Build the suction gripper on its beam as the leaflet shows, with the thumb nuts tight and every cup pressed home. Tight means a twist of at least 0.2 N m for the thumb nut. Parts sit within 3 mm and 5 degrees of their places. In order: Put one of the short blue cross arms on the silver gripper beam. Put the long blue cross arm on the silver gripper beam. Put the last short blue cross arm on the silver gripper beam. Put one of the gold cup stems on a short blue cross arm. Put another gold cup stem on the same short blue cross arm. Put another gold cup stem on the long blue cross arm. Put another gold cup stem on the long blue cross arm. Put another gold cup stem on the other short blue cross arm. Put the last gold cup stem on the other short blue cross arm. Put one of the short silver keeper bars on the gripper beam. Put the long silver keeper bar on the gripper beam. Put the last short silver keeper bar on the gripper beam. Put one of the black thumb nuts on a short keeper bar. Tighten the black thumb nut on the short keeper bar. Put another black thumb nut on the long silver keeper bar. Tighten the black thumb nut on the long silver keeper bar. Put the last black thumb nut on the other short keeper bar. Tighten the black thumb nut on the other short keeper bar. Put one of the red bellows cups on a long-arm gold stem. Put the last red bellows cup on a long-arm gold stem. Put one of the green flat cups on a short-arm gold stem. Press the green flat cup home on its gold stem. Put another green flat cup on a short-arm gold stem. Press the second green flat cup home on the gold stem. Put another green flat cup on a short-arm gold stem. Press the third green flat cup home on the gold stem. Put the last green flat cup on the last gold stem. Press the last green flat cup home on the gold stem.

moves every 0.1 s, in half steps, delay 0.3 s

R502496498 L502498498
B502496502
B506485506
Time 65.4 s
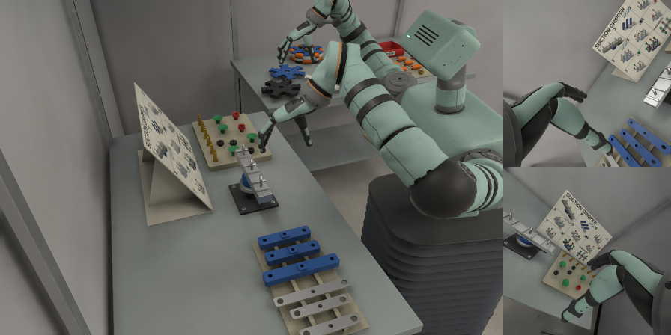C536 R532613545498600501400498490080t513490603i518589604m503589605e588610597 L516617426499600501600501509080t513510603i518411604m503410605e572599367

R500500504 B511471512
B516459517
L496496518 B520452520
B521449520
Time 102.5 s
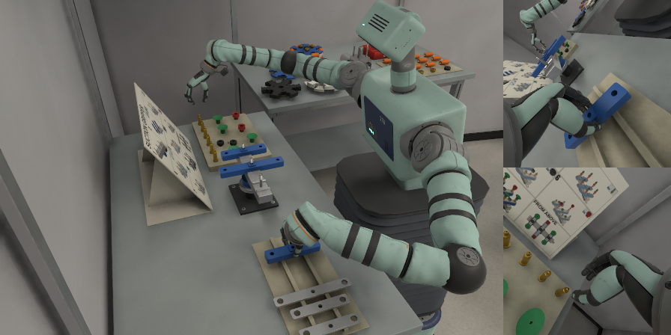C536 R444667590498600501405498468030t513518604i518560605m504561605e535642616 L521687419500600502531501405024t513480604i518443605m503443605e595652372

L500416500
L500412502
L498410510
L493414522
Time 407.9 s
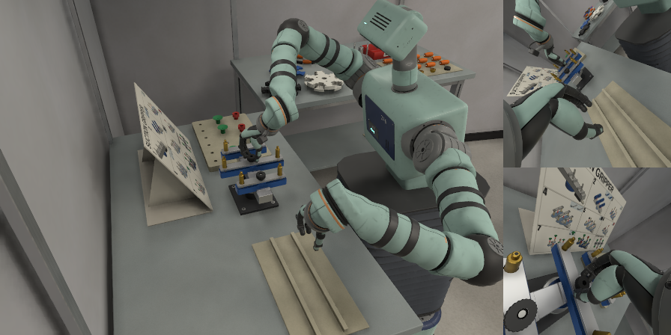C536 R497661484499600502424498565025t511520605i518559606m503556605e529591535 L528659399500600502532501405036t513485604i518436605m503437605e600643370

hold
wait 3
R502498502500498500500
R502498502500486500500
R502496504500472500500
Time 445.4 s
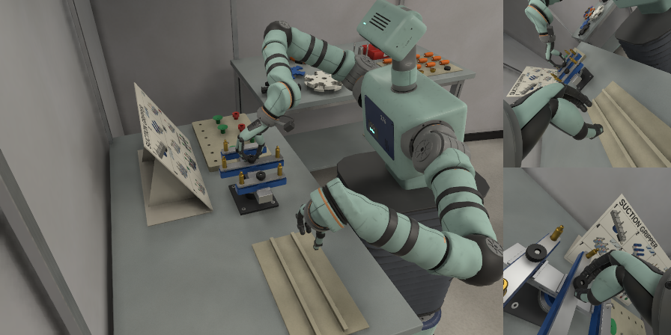C536 R495661485499600501400499492018t511522604i518554605m504551605e520599559 L528658400500600501531501405036t513485604i518436605m503437605e600644370

R500496498500560500500
R500496498500548502500
R500496498500536502500t507513496i500491497
R500496498500522500500
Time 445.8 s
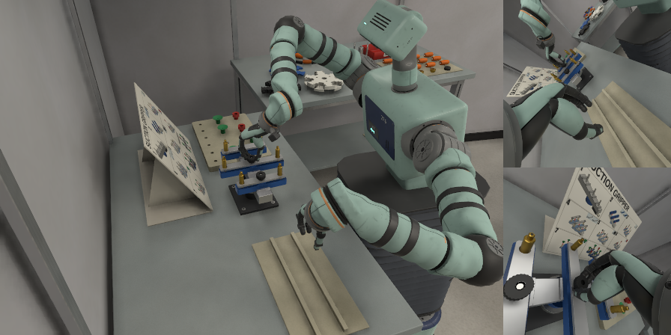C536 R497661485499600502413499549018t511522604i518555606m503552605e528590539 L528658399500600501531501405036t513485604i518436605m503437605e600644370

R500496498500510500500
hold
hold
Rt503507499i499495499m500498499
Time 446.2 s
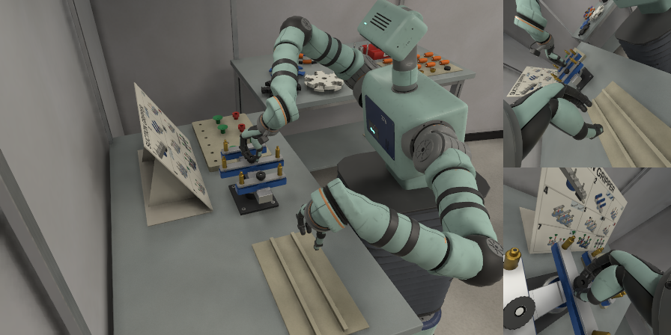C536 R498661484500600502423498564018t512523604i518555605m503552605e531589534 L528658399500600501531501405036t513485604i518436605m503437605e600644370

Rt499500500i500499500m500499500
Rt500499500i500501500m500501500
Rt501499500i500502500m500502500
Rt502498500i500502500m500503500
Rt501497500i500503500m500503500
Rt501494500i500505500m501509499
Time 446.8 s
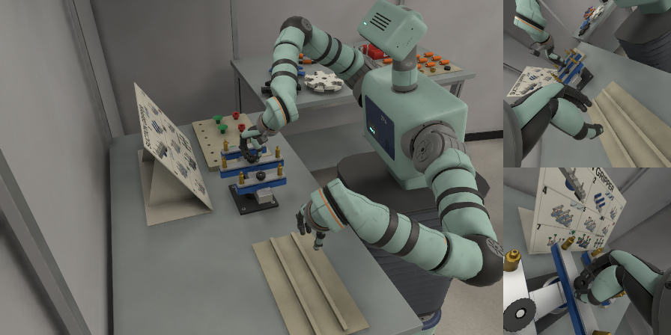C536 R498661484499600502424498564022t510521604i518556606m503554606e531589534 L528659399500600501531501405036t513485604i518436605m503437605e600644370

Rt501496500m501509499
Rt501498500m500505499
Rt501500500m500501500
Rm500499500
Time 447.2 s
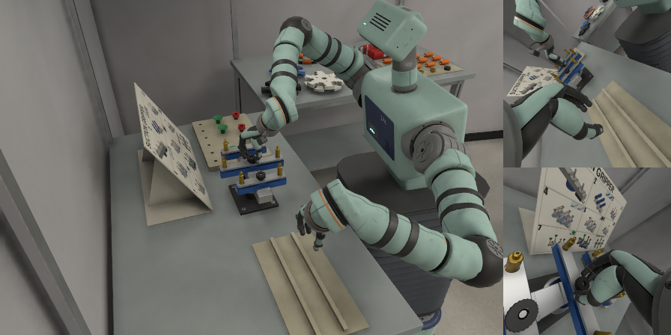C536 R497661484499600502424498564031t512517604i518560606m503560605e531589534 L528659399500600502532501405036t513485604i518436605m503437605e600644370

R500498500
R500498500500492500500
R502498502500480500500
R502498504500466500500
R502498504500450500500e471518547
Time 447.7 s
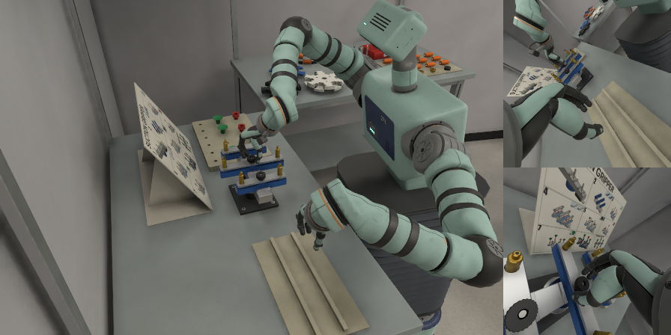C536 R497661484499600502423498564034t513516604i518562606m504563605e531589534 L528659399500600501532501405036t513485604i518436605m503437605e600644370

R502498502500434500500e464528565
R502498502500418500500
R500498502500410500500
R500496504498408500500
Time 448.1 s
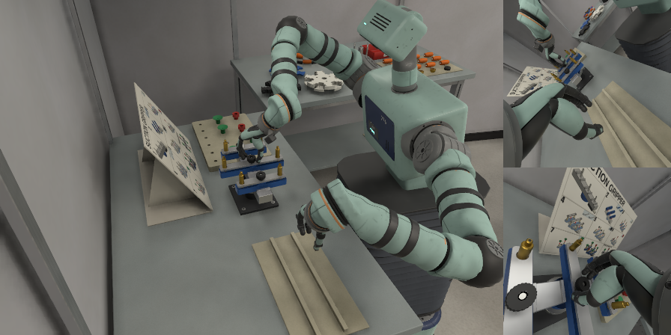C536 R497661484499600502410498543034t513516604i518562606m504563605e527591541 L528659399500600502531501405036t513485604i518436605m503437605e600644370

R502498504498408500500
R502498502500408500500
R502498502500406498500
R502498502498406498500
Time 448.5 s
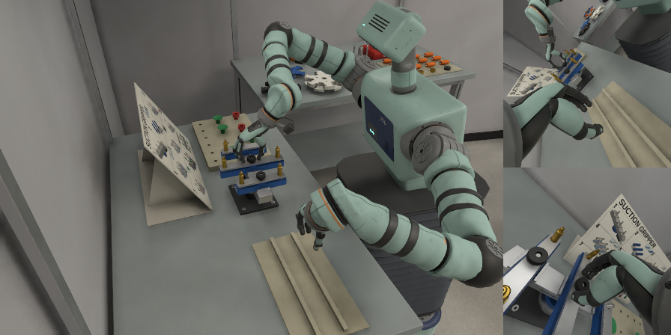C536 R495661483498600502402498478034t513516604i518562606m504563605e519600559 L528658399500600502531502405036t513485604i518436605m503437605e600644370

R500498504498408498500
R500498504498408498500
R500498502498406498500
R502498500500406498500
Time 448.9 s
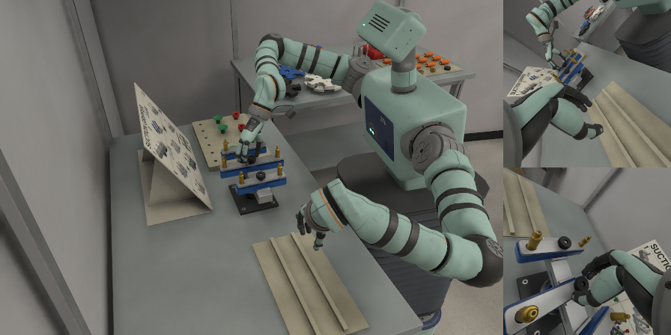C536 R494661482497600500448499415034t513516604i518562606m504563605e515617575 L528659399500600502531501405036t513485604i518436605m503437605e600644370

R502498500500408498500
R502496500498408500500
R504496502498414500500
R504498502500426500500
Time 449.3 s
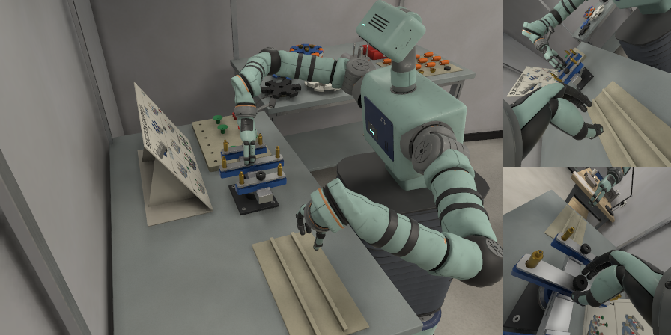C536 R493661481498600499507499400034t513516604i518562606m504563605e513626574 L528658399500600501532501405036t513485604i518436605m503437605e600644370

R502498502502442500500
R502498502502458500500
R504498502502474500500
R504496502500488500500
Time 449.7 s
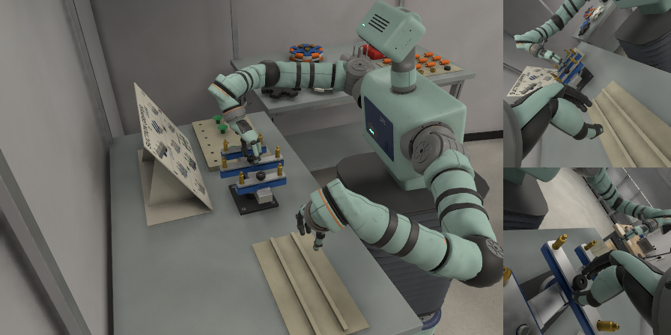C536 R494661479500600497569498428034t513516604i518562606m504563605e511631558 L528659399500600501531501405036t513485604i518436605m503437605e600644370

R502496504
hold
hold
Rt500504500i500493499m500496500
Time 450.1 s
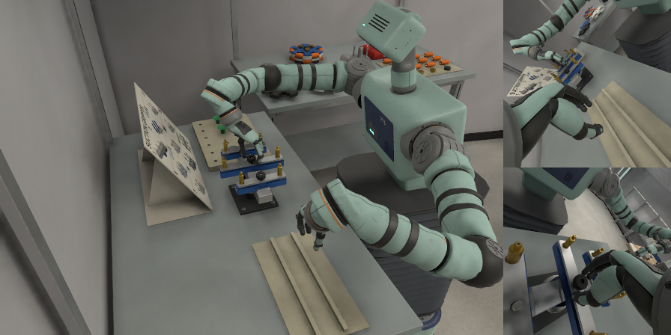C536 R495661479501600497580498441034t513516604i518562606m504563605e512631555 L528659399500600501531501405036t513485604i518436605m503437605e600644370

hold
Rt500504500i500494500m500496500
Rt500504500i500501500m500496500
Ri500501500m500496500
Rt500504500m500496500
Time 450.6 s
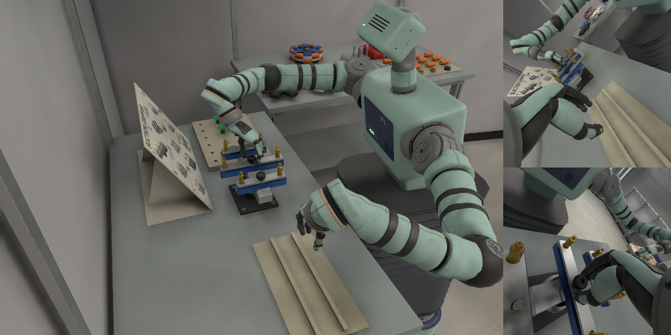C536 R495661479501600497580498440027t513519604i518558605m504560605e512631555 L528659399500600501531501405036t513485604i518436605m503437605e600644370

Rt500504500m500496500
Rt500499500m500496500
Rm500496500
Rt500504499i500497499m500500499
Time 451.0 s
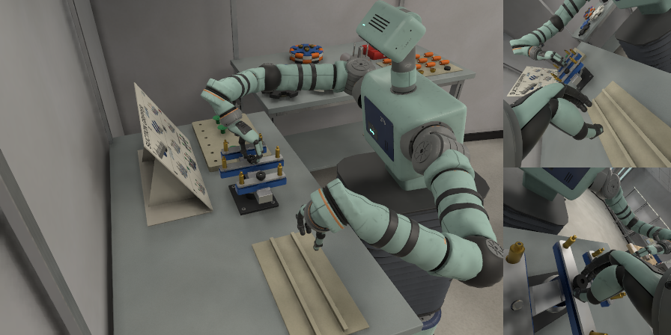C536 R495661479501600497580498440021t513522604i518558605m504555605e512631555 L528659399500600501531501405036t513485604i518436605m503437605e600644370

R502498502500506500500t501511498i500494499m500498499
R502498502500516500500
R502496502500528500500t501511497i499494498
R502496502500542500500t501511497i499493498m500498499
R504498502500554500500
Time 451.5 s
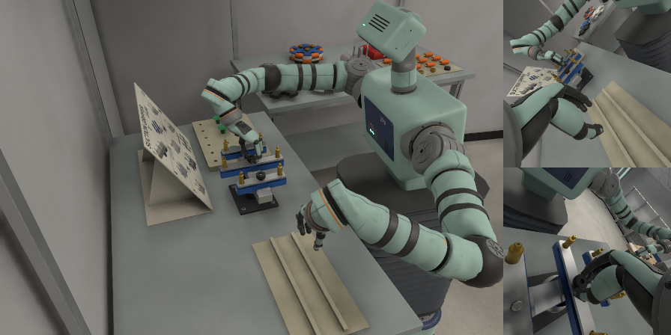C536 R495661479501600497579498439019t513523604i518557605m504553605e512631555 L528659399500600501531501405036t513485604i518436605m503437605e600644370

R504498502500566500500e503490554
R504496502498574500500t503512497
R504496502498576500500t504514496i499493498
R504496500498574500500t504516495i499492498m500498499
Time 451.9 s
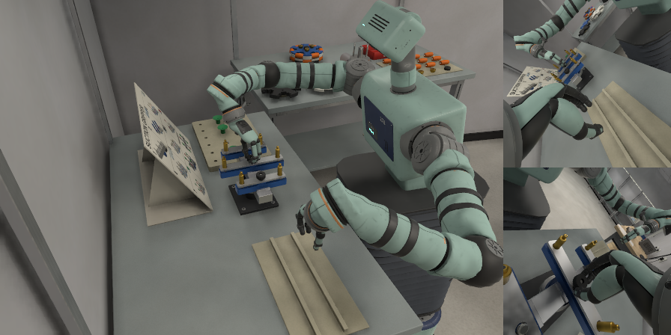C536 R494662479500600498551499414018t511523604i518556605m504552604e512630566 L528658399500600501531501405036t513485604i518436605m503437605e600644370

R504496500500576500500t504517495
R504496500500576500500t505517495i500492498
R504496498500576500500
R504496498500576500500
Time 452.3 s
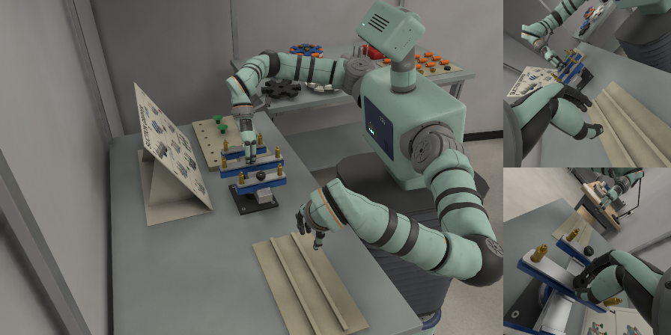C536 R493662481498600498496498400017t511523604i517555605m504551604e514623576 L528658400500600501531501405036t513485604i518436605m503437605e600644370

R504496498500576502500
R504496498500576502500
R502496498500576500500
R502496496500576500500
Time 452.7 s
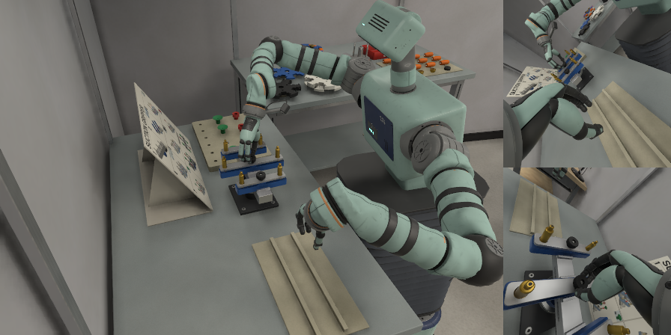C536 R493662483498600499448498415017t510523604i518555605m503552604e516614575 L528658400500600501531501405036t513485604i518436605m503437605e600644370

R502496496502576502500t507517495
R500496496502576502500
R500496494502578502500
R500496496502578502500t509517495
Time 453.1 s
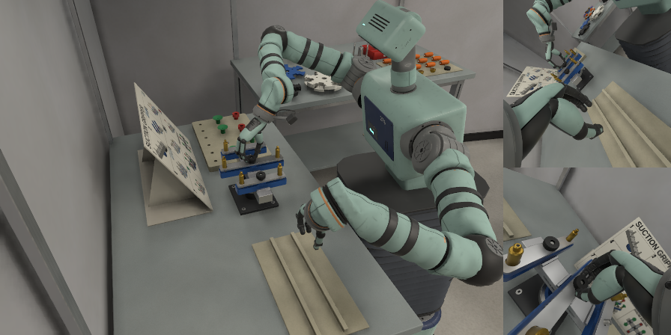C536 R495662484498600500407498464017t510523604i518555605m503552604e519601562 L528658400500600501531501405036t513485604i518436605m503437605e600644370

R500494496502576500500
R500496496502570500500
R498494496502560502500
R498494496502548502500
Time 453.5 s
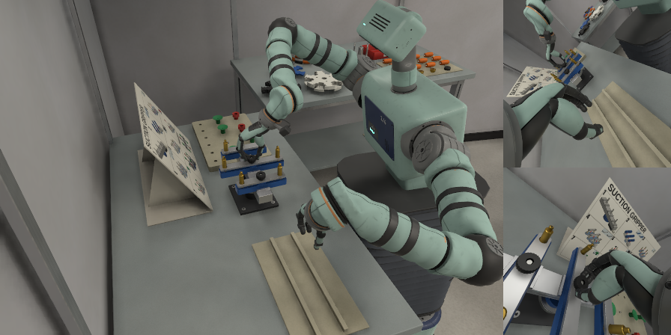C536 R496662485498600501401498514017t509523604i518555605m503552604e524593550 L528658400500600501531501405036t513485604i518436605m503437605e600644370

R498494496502536500500
R498494496500522500500
hold
Rt510516495m500495499
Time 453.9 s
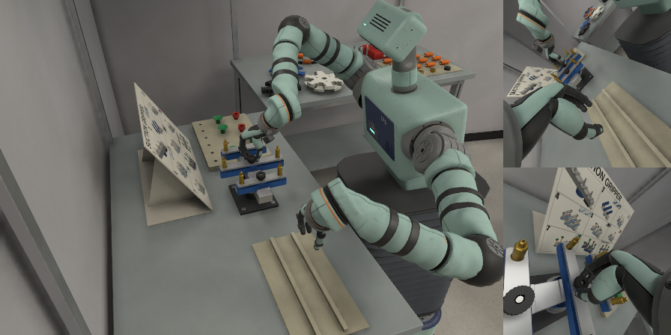C536 R498662484499600502417498556018t510524604i518555605m503553604e530589536 L528658399500600501531501405036t513485604i518436605m503437605e600644370

R496494498502500500500
hold
hold
hold
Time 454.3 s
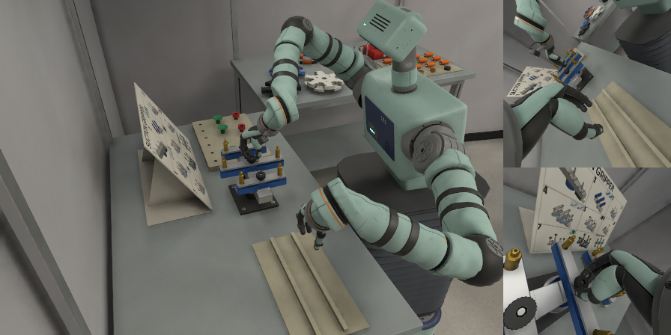C536 R498662484499600502423498564018t510524604i518556605m503553605e531589534 L528658400500600501531501405036t513485604i518436605m503437605e600644370

Rt504509498i500495499m500498499
Rt499500500i501500500m500501500
Rt500499500i500501500
R498496498t501499500i500502500m500502500
Rt502499500i499503500m500502500
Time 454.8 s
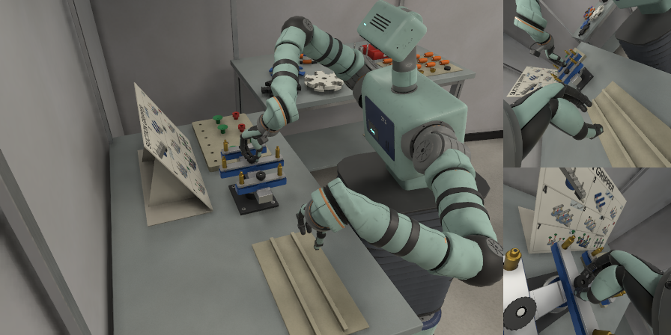C536 R498661484500600502424498565018t512523604i518556605m503552605e531589533 L528658400500600501532501405036t513485604i518436605m503437605e600644370

Rt502498500i500503500m500502500
Rt502495500i500505500m501507500
Ri500503500m501507500
Rt501497500m501505500
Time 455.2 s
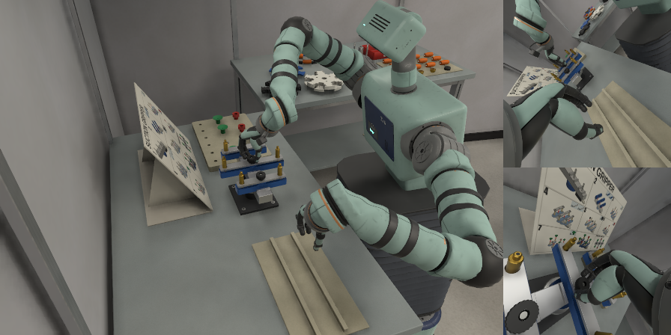C536 R497661483499600502424498565024t511520605i518558605m502556605e532589533 L528659399500600502532501405036t513485604i518436605m503437605e600644370

Rm501501500
hold
R502498502
R502498502500494500500
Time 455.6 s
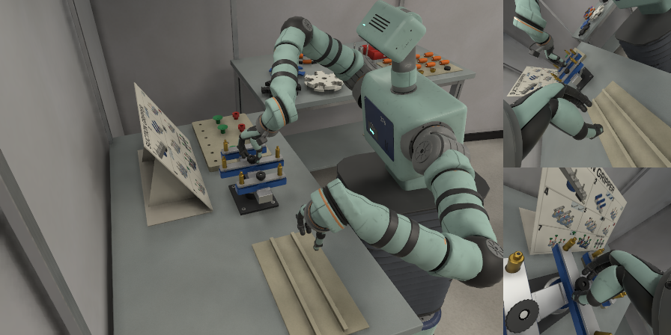C536 R497661484499600503423498564033t512516605i518562605m503563605e532589533 L528659399500600501532501405036t513485604i518436605m503437605e600644370

R502498502500482500500
R502496504500468500500
R502496504500454500500
R502498502498438500500
R502498502498426500500e458534577
